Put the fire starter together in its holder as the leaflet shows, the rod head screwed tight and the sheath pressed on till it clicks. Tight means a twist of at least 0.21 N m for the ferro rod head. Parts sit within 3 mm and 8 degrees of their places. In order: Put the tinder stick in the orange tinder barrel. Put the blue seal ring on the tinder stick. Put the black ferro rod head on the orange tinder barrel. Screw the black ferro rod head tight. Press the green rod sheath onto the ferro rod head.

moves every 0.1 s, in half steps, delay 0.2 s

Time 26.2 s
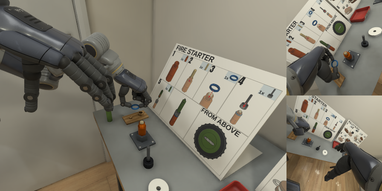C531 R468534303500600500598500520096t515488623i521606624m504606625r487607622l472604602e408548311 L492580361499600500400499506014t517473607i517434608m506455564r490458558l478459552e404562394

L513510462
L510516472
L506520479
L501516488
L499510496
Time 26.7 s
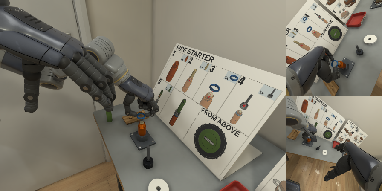C531 R468534303500600500598500520096t515488623i521606624m504606625r487607622l472604602e408548311 L496583351499600500400499506014t517473607i517434608m506455564r490458558l478459552e409562390

L498506499
hold
L499498498
hold
hold
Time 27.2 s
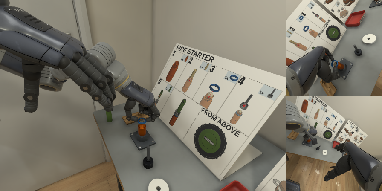C531 R468534303500600500598500520096t515488623i521606624m504606625r487607622l472604602e408548311 L496585350500600500400500506014t517473607i517434608m506455564r490458558l478459552e408563390

L498500499
L498502501
L496504501
L496504499
L499502498
L499502498
hold
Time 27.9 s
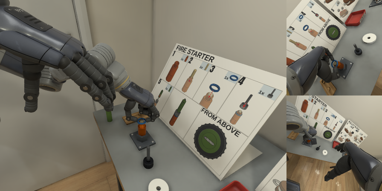C531 R468534303500600500598500520096t515488623i521606624m504606625r487607622l472604602e408548311 L496586350500600500400500506014t517473607i517434608m506455564r490458558l478459552e407563390

hold
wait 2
L499500496
hold
L499502498
L499502498
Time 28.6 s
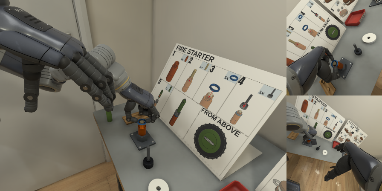C531 R468534303500600500598500520096t515488623i521606624m504606625r487607622l472604602e408548311 L496586350499600500400499506014t517473607i517434608m506455564r490458558l478459552e407563389

L499502498
hold
L498500499
hold
hold
L499500498
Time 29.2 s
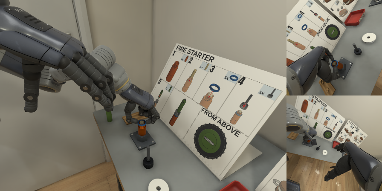C531 R468534303500600500598500520096t515488623i521606624m504606625r487607622l472604602e408548311 L496587350499600500400499506014t517473607i517434608m506455564r490458558l478459552e407564389

hold
L499504498
L499506498
L498506499
L498506499
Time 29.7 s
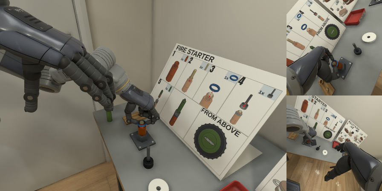C531 R468534303500600500598500520096t515488623i521606624m504606625r487607622l472604602e408548311 L496588350499600500400499506014t517473607i517434608m506455564r490458558l478459552e407564389

L499504498
L499502498
Lt499498499i501506497r500499500
hold
hold
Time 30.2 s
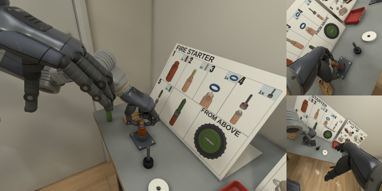C531 R468534303500600500598500520096t515488623i521606624m504606625r487607622l472604602e408548311 L496590350499600500400499506014t517473607i517434608m506455564r490458557l478459552e406565389

Lt500499499i501503499
Lt500500499i500500501r500501500
Lt500501499i500498500
Lt500503500i499497500
Lt499505501i499495500
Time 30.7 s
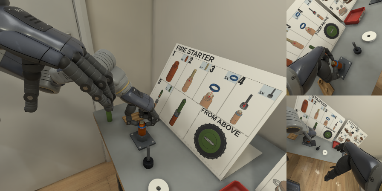C531 R468534303500600500598500520096t515488623i521606624m504606625r487607622l472604602e408548311 L496590350500600500400500506014t517474606i518434608m506455564r490458558l478459552e406565389

Li499495500m500501504r500500502l500502502
Lt500502500m500501507l501502503
Lm500501507r500501506l501502503
Lm500500505l500501505
Lm500500503r500501505l500500504
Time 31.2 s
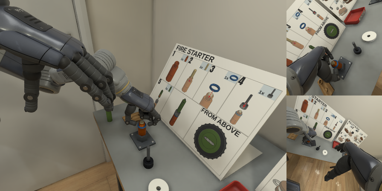C531 R468534303500600500598500520096t515488623i521606624m504606625r487607622l472604602e408548311 L496590350499600500400500506021t516478607i517428608m506456571r490459561l479461555e406565389

Lm500500502r500500502
Lr500500502l501500502
hold
L499496498
L499490498
L499478498
L499468498
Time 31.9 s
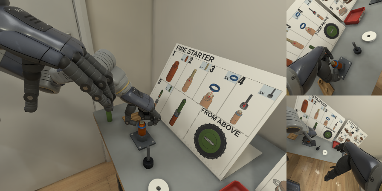C531 R468534303500600500598500520096t515488623i521606624m504606625r487607622l472604602e408548311 L496589350499600500400499506021t517478607i517428608m506457574r490460566l479461560e407564389

L500460492
L501452484e527474506
L503452470e535470502
L507458456
L510468447
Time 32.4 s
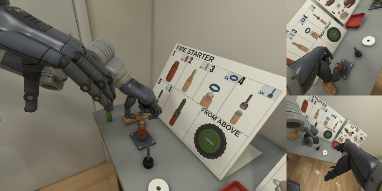C531 R468534303500600500598500520096t515488623i521606624m504606625r487607622l472604602e408548311 L497579348500600500400500506021t517478607i517428608m506457574r490460566l479461560e413559390

L510478438
L510490438
L509502440
L507512448
L504518459
